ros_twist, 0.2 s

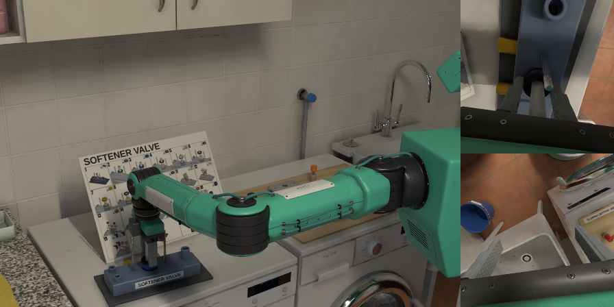R 460 -332 216, 0 0 -100, 0 100 0, 110. L 265 766 75, 1 -1 -100, -97 -22 -1, 41. Base. Camera -1030 911 869, 90 -25 -37, -26 -97 2

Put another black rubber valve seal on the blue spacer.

right_twist: {linear: {x: 0.000, y: 0.000, z: 0.000}, angular: {x: 0.00, y: 0.00, z: 0.00}}
right_gripper: {position: 0.110}
left_twist: {linear: {x: 0.000, y: 0.000, z: 0.000}, angular: {x: 0.00, y: 0.00, z: 0.00}}
left_gripper: {position: 0.058}
cmd_vel: {linear: {x: 0.000, y: 0.000}, angular: {z: 0.00}}
